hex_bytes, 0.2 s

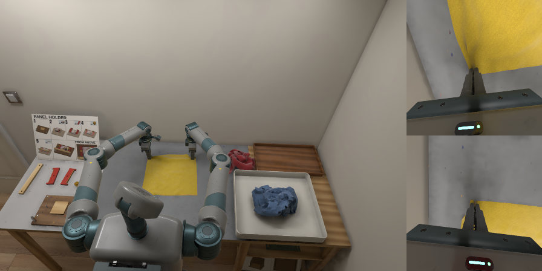R -50 1336 1146, -1 100 0, 2 0 -100, 3. L -336 1336 1145, 0 100 1, -1 1 -100, 3. Base. Camera 1349, 1 70 71, 100 -2 0

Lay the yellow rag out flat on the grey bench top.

7FC82E76C800800800F627FF81E75F800800800F76800800800
